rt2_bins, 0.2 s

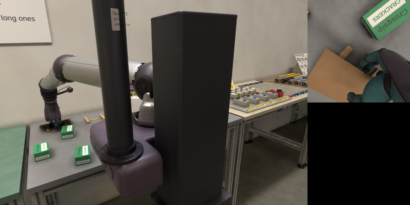R 790 230 881, 80 4 -60, -60 -4 -80, 39, tips 15 20 124, 24 74 125, 6 74 125, -10 40 66, -22 39 60. Base. Camera -391 272 1275, 82 -49 -29, -52 -86 -3

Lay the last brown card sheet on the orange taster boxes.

0 127 128 128 129 112 128 177 128 130 128 128 126 128 128 126 128 128 128 128 128 128 128 128 128 128
